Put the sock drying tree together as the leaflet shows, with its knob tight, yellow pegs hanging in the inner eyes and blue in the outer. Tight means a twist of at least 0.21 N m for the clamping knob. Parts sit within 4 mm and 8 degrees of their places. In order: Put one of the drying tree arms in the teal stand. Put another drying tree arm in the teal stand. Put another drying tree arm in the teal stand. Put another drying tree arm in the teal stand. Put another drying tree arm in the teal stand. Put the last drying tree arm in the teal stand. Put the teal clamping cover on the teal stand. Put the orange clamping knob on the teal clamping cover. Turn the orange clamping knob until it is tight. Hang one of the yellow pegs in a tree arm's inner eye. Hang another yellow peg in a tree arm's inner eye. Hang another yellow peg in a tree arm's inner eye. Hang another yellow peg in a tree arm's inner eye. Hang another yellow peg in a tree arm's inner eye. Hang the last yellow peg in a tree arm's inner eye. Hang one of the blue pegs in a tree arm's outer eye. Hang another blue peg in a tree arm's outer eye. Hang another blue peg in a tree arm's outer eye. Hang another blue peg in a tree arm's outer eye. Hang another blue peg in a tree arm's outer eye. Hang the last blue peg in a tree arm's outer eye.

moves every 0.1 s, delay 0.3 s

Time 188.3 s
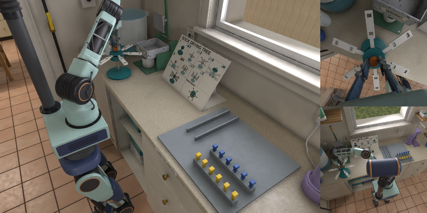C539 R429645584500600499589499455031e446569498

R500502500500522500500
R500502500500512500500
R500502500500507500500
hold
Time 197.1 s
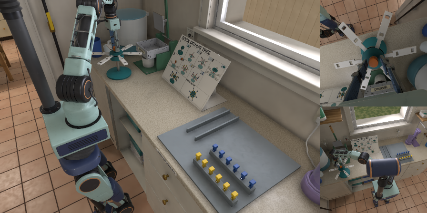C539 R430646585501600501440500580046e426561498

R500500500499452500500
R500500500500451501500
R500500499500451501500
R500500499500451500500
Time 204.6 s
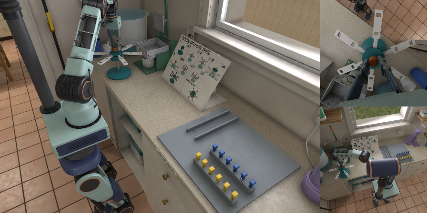C539 R429645585500600501403500524031e431562498

R500502500500533500500
R500501500500521500500
R500501500500512500500
R500502501500507500500
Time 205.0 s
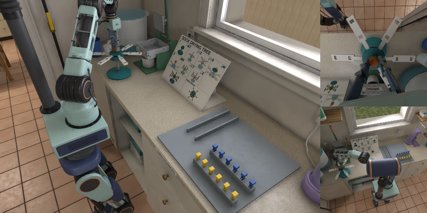C539 R430646584500600501434499575031e428561498

hold
hold
R500501501500509500500
R500501500500520500500
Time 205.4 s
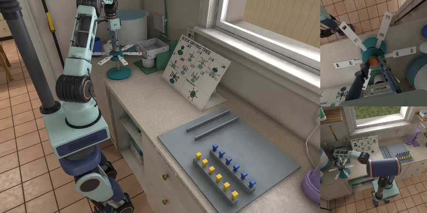C539 R430646584500600501448500585031e427561498

R500502500500531500500
R500502501500539500500
R500502501500543499500
R500501501500541499500
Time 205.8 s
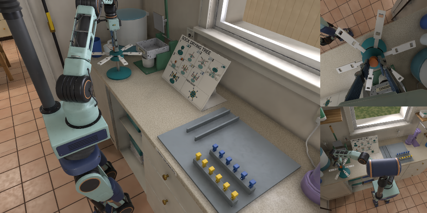C539 R430646584500600501467499594031e426561498

R500501500500532500500
R501501500500522500500
R501501500500513500500
R501501501500506500500
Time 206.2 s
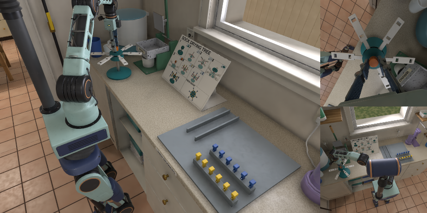C539 R429646584501600500527500596031e422561498

R501501501500502500500
hold
hold
R500501500500509500500
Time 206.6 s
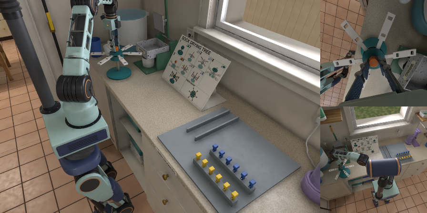C539 R429646584501600500543500590031e421561498

R500501500500520500500
R500501500500531499500
R500501501500539499500
R500501500500542500500
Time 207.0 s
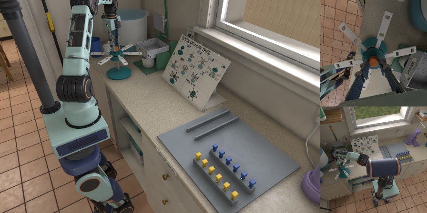C539 R429646584501600500552500585031e421561498

R500501500500541500500
R500501500500532500500
R500501500500522500500
R500501500500513500500
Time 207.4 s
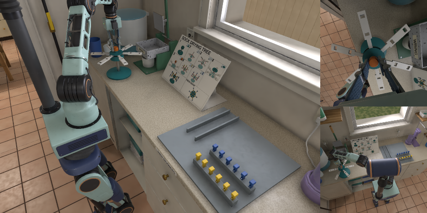C539 R429646584501600499591500542031e418561499

R500501500500506500500
R500501500500502500500
hold
hold
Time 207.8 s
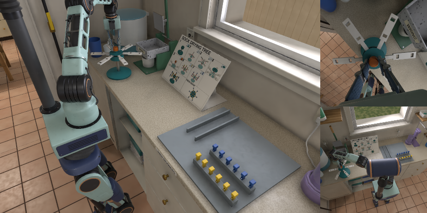C539 R429646584500600499599500514031e416561499

R500501500500500500515
hold
hold
hold
hold
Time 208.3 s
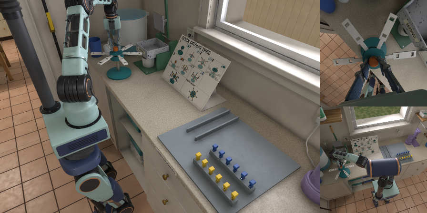C539 R429646584500600499599500512032e415561499

hold
R500500501500494500500
R500500500500484500500
R500500500500472500500
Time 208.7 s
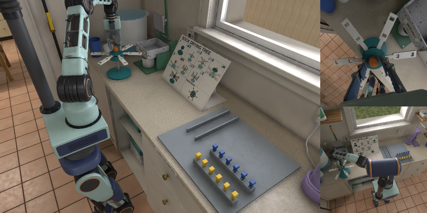C539 R429646584500600499599500512046e415561499

R501500500500461500500
R500500500500454500500
R500500500500451500500
R500500500500451500500
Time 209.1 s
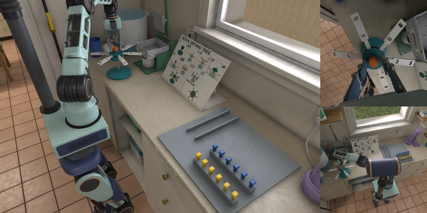C539 R429646584501600500591500542046e417561499

R500500500500450500500
R500500500500451500500
R500500500500452500500
R500500500500451500500
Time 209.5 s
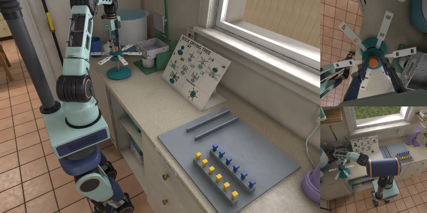C539 R430646584501600500538499592046e421561498

R500500500499451500500
R500500500499451500500
R500500500500452500500
R500500500500452500500
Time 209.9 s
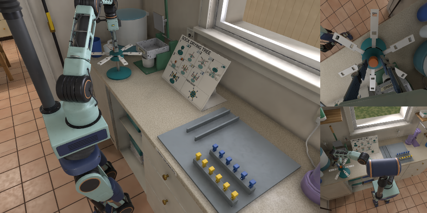C539 R430646584501600501465500594046e425561498

R500500500500451500500
R500500500500452500500
R500500500500451500500
R500500500499451500500
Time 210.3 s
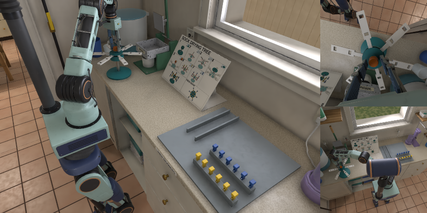C539 R429646585501600501411500545046e429561498

R500500500499451500500
R500500500500452501500
R500500500500451500500e513504500
R500500500500452500500
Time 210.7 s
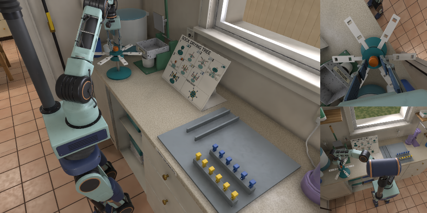C539 R429646585500600500404500473046e432562498

R500500500500451500500
R500500500500451500500
R500500500500451500500
R500500500500451500500
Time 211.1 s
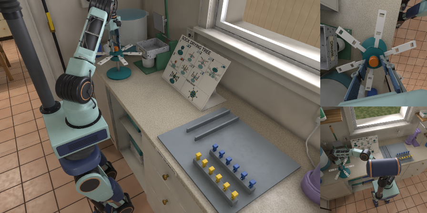C539 R429646585499600500448500415046e437564498

R501500500499452500500
R500500500499451500500
R500500500500451500500
R500500500500452500500
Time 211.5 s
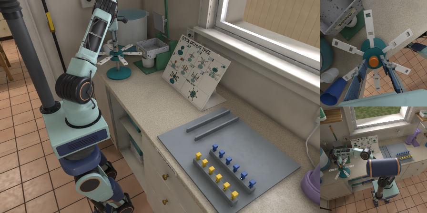C539 R429646584500600500520500402046e441566498

R500500500500451500500
R500500500500459500500
R500500499500471500500
R499500500500481500500
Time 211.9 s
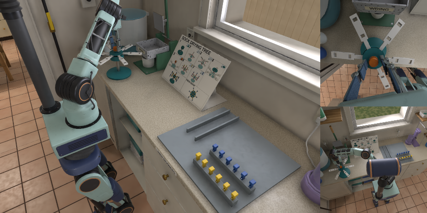C539 R429646584501600499581499442046e445568498

R500500500500489500500
R500500500500495501500
hold
R500500500500500500500
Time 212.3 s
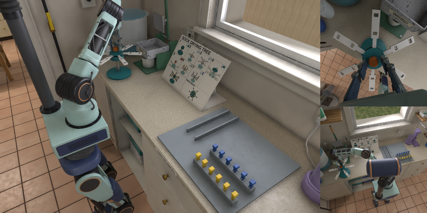C539 R429646584501600499598499479046e447569499

hold
hold
R500500500500500500481
hold
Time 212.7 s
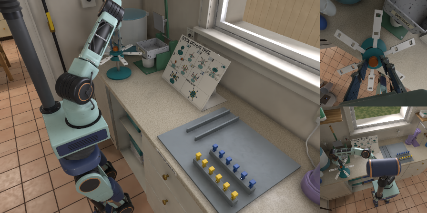C539 R429645584500600499598499482046e447569498

hold
hold
hold
hold
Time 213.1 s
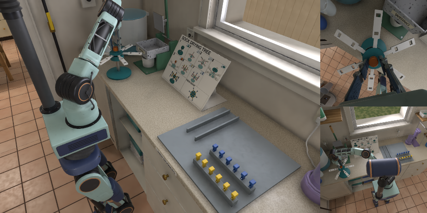C539 R429645584501600499598499482033e447569498

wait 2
R500501500500509500500
R500501500500518500500
R500501500500528500500
R500501500500535500500
R500501500500538500500
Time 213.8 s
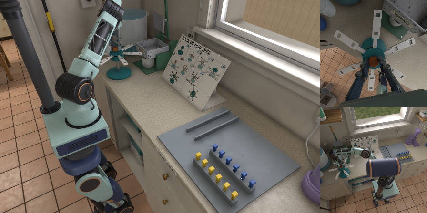C539 R429645584500600499597499476031e447569498

R500501500500539500500
R500501501500540500500e496498500
R500501501500537500500
R500501501500528500500
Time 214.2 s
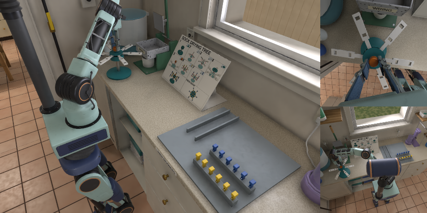C539 R429645584500600499575500433031e444567498

R500501501500519500500
R500501501500511499500
R500502501500506499500
R500502501500503500500
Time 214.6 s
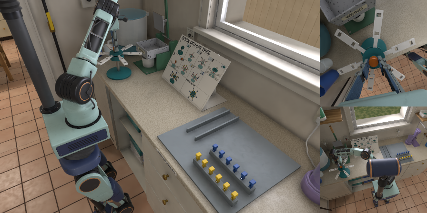C539 R429646584499600499530500405031e442566498

hold
hold
R500501500500507500500
R500501500500517500500
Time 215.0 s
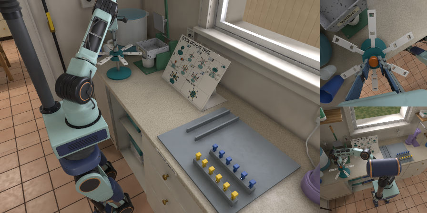C539 R429646584500600499518499402031e441566498

R500501500500527500500
R500501500500535500500
R500502500500538500500
R500502501500538500500
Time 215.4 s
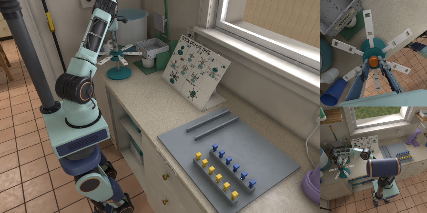C539 R429646584500600499505499400031e441565498

R500502500500539500500
R500502500500538500500
R500502501500529500500
R500502501500520499500
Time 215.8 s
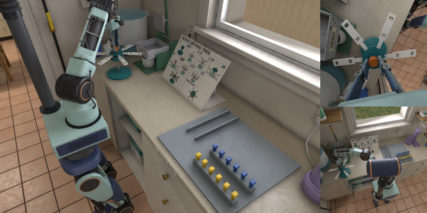C539 R429646584499600500459499409031e438564498

R500502501500511499500
R500502501500506500500
hold
hold
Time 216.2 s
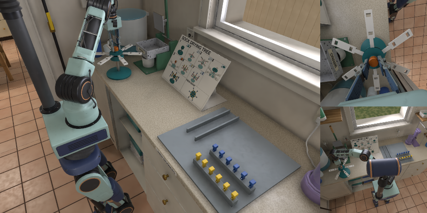C539 R429646585499600500418500442031e435563498

R500501501500508500500
R500502501500517500500
R500502501500527500500
R500502501500535500500
